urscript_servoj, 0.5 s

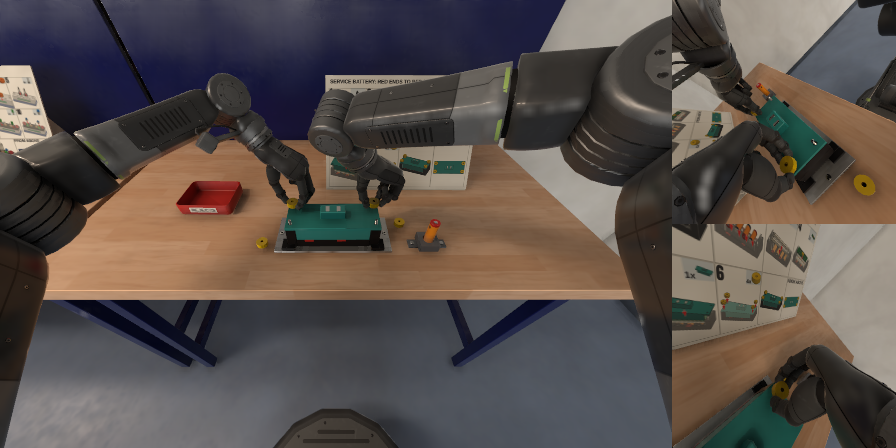R joints 129 8 -118 82 94 -97 128, 564 -85 84, 0 0 -100, 44 -90 0, 17, tips 17 29 124, 24 61 125, 6 60 124, -10 40 62, -21 40 56. L joints 109 30 -91 68 129 -80 -65, 564 102 83, 0 1 -100, 21 98 1, 17, tips 12 -31 124, 24 -63 125, 6 -61 125, -10 -40 63, -21 -39 56. Torso joints 179. Base. Head 0 36. Camera 167 2 412, 70 0 -71, 0 -100 0
servoj([2.2552, 0.1374, -2.0584, 1.4297, 1.6407, -1.6890, 2.2402]) # right
rq_move(211) # right
set_thumb([0.017, 0.029, 0.124]) # right
set_index([0.024, 0.061, 0.125]) # right
set_middle([0.006, 0.060, 0.124]) # right
set_ring([-0.010, 0.040, 0.062]) # right
set_little([-0.021, 0.040, 0.056]) # right
servoj([1.9053, 0.5165, -1.5969, 1.1837, 2.2498, -1.3952, -1.1345]) # left
rq_move(211) # left
set_thumb([0.012, -0.031, 0.124]) # left
set_index([0.024, -0.063, 0.125]) # left
set_middle([0.006, -0.061, 0.125]) # left
set_ring([-0.010, -0.040, 0.063]) # left
set_little([-0.021, -0.039, 0.056]) # left
set_torso([0.179])
set_base([0.000, 0.000, 0.0000])
set_head([0.0016, 0.6215])

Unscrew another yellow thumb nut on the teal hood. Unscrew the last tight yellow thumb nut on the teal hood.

servoj([2.2717, 0.4520, -1.9921, 1.7795, 1.3449, -1.2376, 1.5399]) # right
rq_move(251) # right
set_thumb([0.016, 0.048, 0.118]) # right
set_index([0.022, 0.049, 0.121]) # right
set_middle([0.006, 0.050, 0.120]) # right
set_ring([-0.010, 0.041, 0.058]) # right
set_little([-0.021, 0.041, 0.052]) # right
servoj([2.1851, 0.6791, -1.9395, 1.6824, 1.8235, -0.8154, 0.1189]) # left
rq_move(250) # left
set_thumb([0.018, -0.050, 0.118]) # left
set_index([0.023, -0.054, 0.122]) # left
set_middle([0.006, -0.053, 0.121]) # left
set_ring([-0.010, -0.040, 0.059]) # left
set_little([-0.021, -0.040, 0.053]) # left
set_base([0.000, 0.000, -0.0002])
